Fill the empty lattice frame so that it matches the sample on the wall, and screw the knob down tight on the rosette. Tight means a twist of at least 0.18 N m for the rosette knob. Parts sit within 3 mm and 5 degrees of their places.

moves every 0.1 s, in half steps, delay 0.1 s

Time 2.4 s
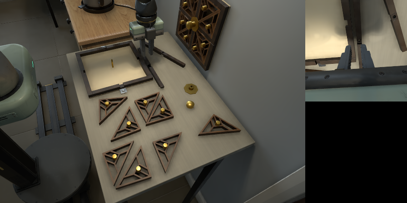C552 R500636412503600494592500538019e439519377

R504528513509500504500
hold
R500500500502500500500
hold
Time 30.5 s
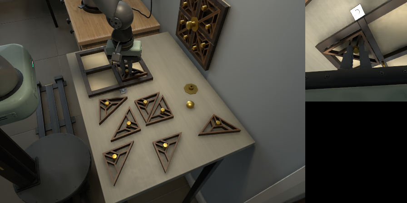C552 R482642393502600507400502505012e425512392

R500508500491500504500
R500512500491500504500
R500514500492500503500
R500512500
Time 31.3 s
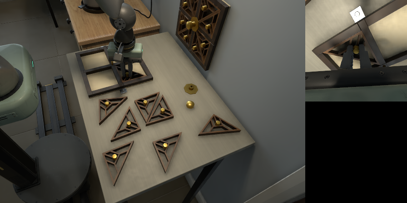C552 R482646393500600500400500505012e427515397

hold
hold
hold
R500490500
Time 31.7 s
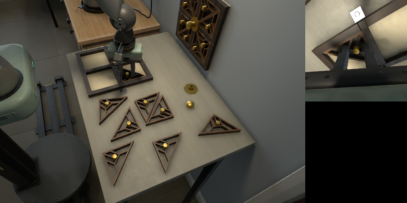C552 R482646393500600500400500505030e427515397

R500474500
R510464490
R527464469500498500500
R541474448500496500500
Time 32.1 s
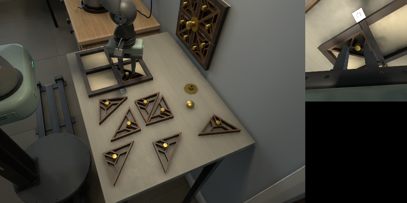C552 R483640391500600500400500504030e424513395

R549482436500496500500
R554490431500496500500
R556496429500496500500
R556500427500496500500
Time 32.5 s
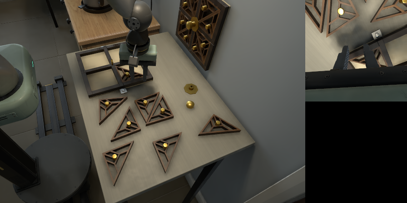C552 R495636377500600500400500501030e430514390

R556502427500494500500
R556506429
R554512431500496498500
R546516441500496498500
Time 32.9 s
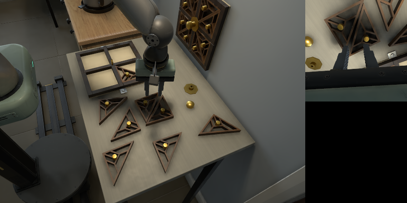C552 R506637363499600501400499498030e440520383

R534522455
R522526474498498500500
R508524490
R502522500
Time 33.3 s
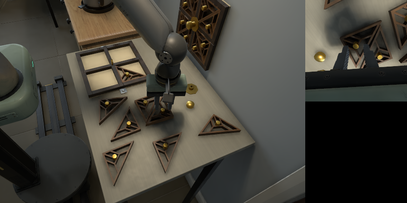C552 R514642353499600500400499496030e448527378

R498524500
R500520500
hold
R500502500
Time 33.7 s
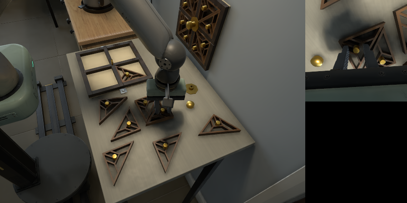C552 R514647353500600500400500496030e450529378

hold
hold
R500500500500500500470
hold
hold
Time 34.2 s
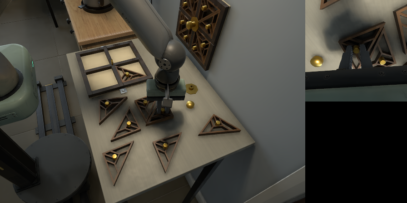C552 R514647353500600500400500496012e450529378

hold
R500488500
R500468500
R493458516
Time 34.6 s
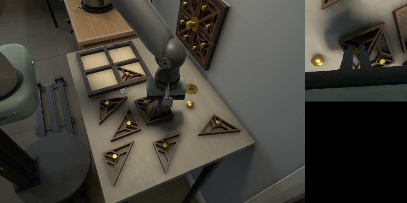C552 R514646353500600500400500496012e450529378

R481460540
R469468567500498502500
R460478583
R458484591503498504500
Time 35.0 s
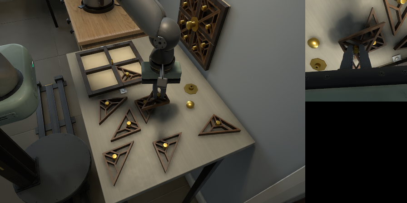C552 R510637361500600500400500495012e442522382

R458486593503498504500
R458490593
R456492593500498502500
R458494591501498504500
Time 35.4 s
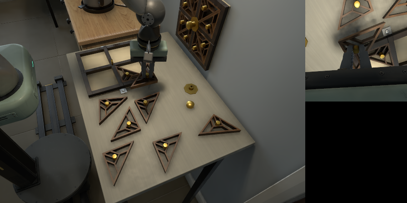C552 R500634381498600501400498494012e433517390

R458494593
R456496593501498504500
R456498593
R459500589502498502500
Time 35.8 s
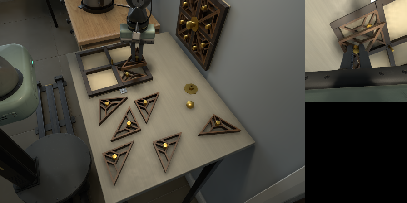C552 R489633405495600501400495492012e425515398

R462500582502498502500
R468504567
R476508549501498504500
R485508529
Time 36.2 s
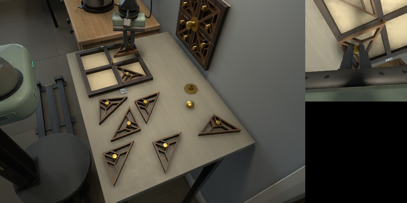C552 R481634421494600502401494491012e420514404

hold
hold
hold
hold
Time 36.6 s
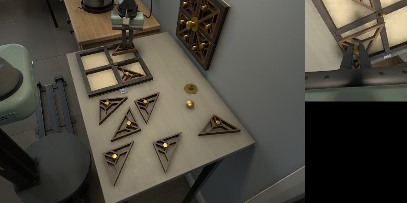C552 R480635424493600502401493491012e420515405

R500514502
R502530502
R502534500500502500500
R500526498
